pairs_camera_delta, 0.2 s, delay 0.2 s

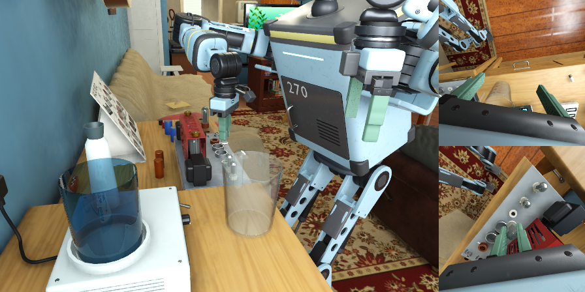R 16 -36 927, -1 91 41, -41 37 -83, 19. L 239 -42 511, -1 92 40, -15 40 -91, 110. Base. Camera 496, 1 -92 -40

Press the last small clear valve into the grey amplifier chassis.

R: position x=+2 y=+47 z=+13 rotation rx=-0.4 ry=+0.0 rz=+0.1 grip=-6 | L: position x=+0 y=-1 z=+0 rotation rx=+0.0 ry=+0.0 rz=+0.1 | base forward=+0 left=+0 turn_left=+0.0
